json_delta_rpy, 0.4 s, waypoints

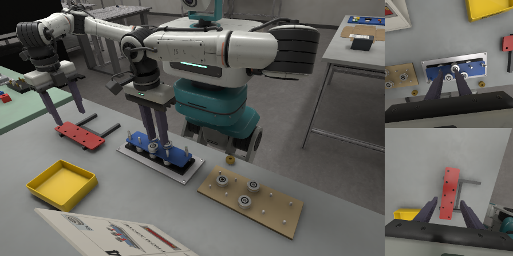R 445 -309 100, 0 0 -100, -100 2 0, 72. L 388 25 96, -2 1 -100, -1 -100 -1, 36. Base. Camera 741 391 492, -66 -46 -60, -54 84 -5

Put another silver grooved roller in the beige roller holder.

{"right": {"position": {"x": 0.1, "y": 0.2, "z": 0.6}, "rotation": {"roll": 0.0, "pitch": -0.1, "yaw": 0.0}}, "left": {"position": {"x": 3.3, "y": -22.5, "z": -8.2}, "rotation": {"roll": -0.5, "pitch": -0.3, "yaw": 0.0}}, "base": {"forward": -0.2, "left": 0.0, "turn_left": 0.0}}
